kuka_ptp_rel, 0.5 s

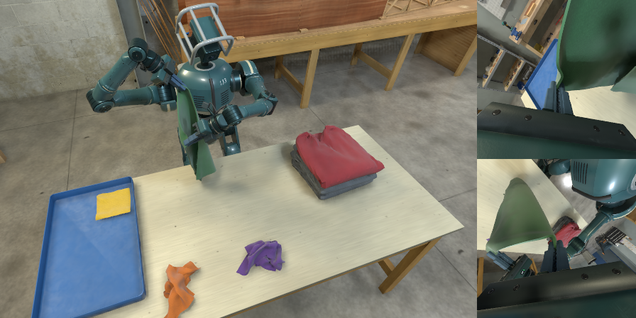R joints 124 56 -64 103 -38 97 -159, 301 -159 1352, 3 62 -79, -80 48 35, 3. L joints 96 -5 -66 50 -58 76 -108, 483 -192 1223, -24 -78 -58, -35 62 -70, 3. Torso joints 414. Base. Camera 1317 -288 1938, -67 24 -70, 34 94 0

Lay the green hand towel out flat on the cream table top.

R: PTP_REL {A1 -0.15, A2 3.99, A3 1.07, A4 4.19, A5 -0.20, A6 0.35, A7 0.71}
R: GRIP(0.0)
L: PTP_REL {A1 4.68, A2 -3.26, A3 -1.15, A4 -2.98, A5 -4.16, A6 -1.93, A7 -3.68}
L: GRIP(0.1)
